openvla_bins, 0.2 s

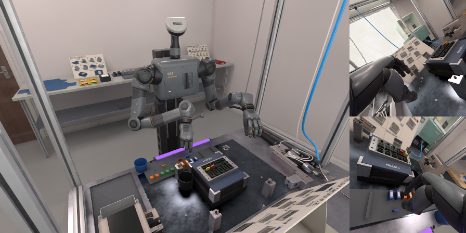R 76 172 953, 4 89 46, -10 46 -88, 5, tips 17 31 123, 25 61 124, 6 43 75, -13 40 67. L 392 91 933, 0 100 0, 2 0 100, 55, tips 17 -11 124, 27 -82 125, 6 -83 125, -16 -84 121. Base. Camera 692, -3 -88 -47

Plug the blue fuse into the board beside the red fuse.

124 142 146 129 127 128 12 128 128 128 128 128 128 128 128 128 128 128 128 128 128 128 128 128 128 147 128 128 128 128 128 128 128 128 128 128 128 128 128 128 128
